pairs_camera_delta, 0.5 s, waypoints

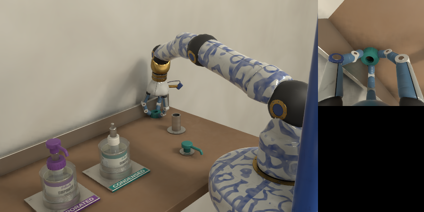R -13 24 1504, -9 87 48, -27 45 -86, 39, tips 0 -29 145, 22 13 145, -23 14 145. Base. Camera 615, -3 -92 -38

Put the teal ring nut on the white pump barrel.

position x=-32 y=-41 z=-186 rotation rx=-0.7 ry=-21.2 rz=-8.5 grip=-14 thumb thumb_x=+0 thumb_y=+26 thumb_z=-12 index index_x=-30 index_y=-17 index_z=-20 middle middle_x=+30 middle_y=-19 middle_z=-20
